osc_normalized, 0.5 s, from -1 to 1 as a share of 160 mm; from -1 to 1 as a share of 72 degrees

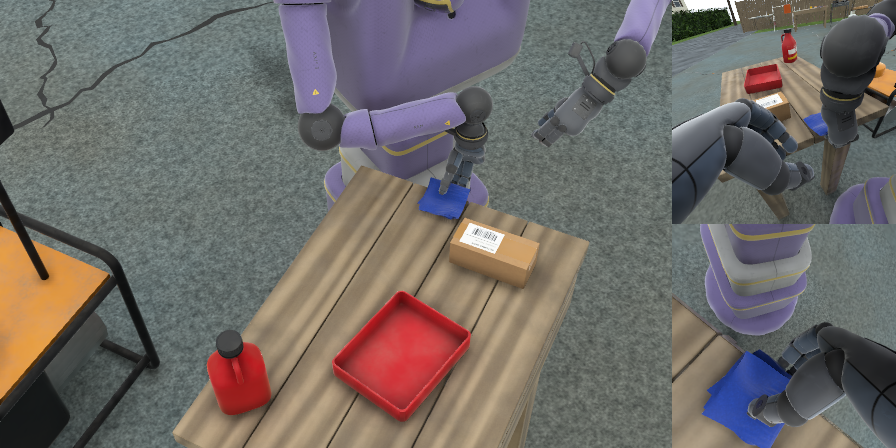R 339 -111 815, 33 -56 -76, -38 66 -65, 30, tips 27 5 105, 26 50 106, 7 50 106. L 410 45 939, -45 -23 -86, -48 88 1, 20, tips 27 -16 106, 26 -52 107, 7 -52 107. Camera 1289 -881 2112, -58 30 -75, 52 85 -6

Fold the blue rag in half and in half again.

[-0.002, -0.001, 0.005, 0.004, -0.001, 0.000, 0.84, -0.013, 0.115, 0.004, 0.000, -0.042, -0.018, 0.000, -0.042, -0.018, 0.000, 0.000, 0.000, 0.000, 0.000, 0.000, 0.51, 0.000, 0.000, 0.000, 0.000, 0.000, 0.000, 0.000, 0.000, 0.000]
